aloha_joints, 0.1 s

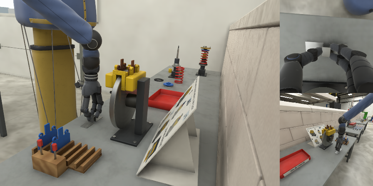R joints 81 43 -124 103 -51 -15 40, 635 -290 38, 0 1 -100, -28 96 1, 18, tips 0 -22 176, 15 19 178, -15 19 177. Torso joints 886. Base. Camera 1347 -891 463, -56 77 -31, 80 60 6
[1.411, 0.752, -2.166, 1.792, -0.895, -0.260, 0.705, 0.12, 0.000, -0.022, 0.176, 0.015, 0.019, 0.178, -0.015, 0.019, 0.177, 0.886, 0.000, 0.000, 0.000]

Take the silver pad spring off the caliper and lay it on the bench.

[1.410, 0.750, -2.166, 1.791, -0.895, -0.261, 0.705, 0.15, 0.000, -0.024, 0.176, 0.015, 0.021, 0.178, -0.015, 0.021, 0.177, 0.886, 0.000, 0.000, 0.000]
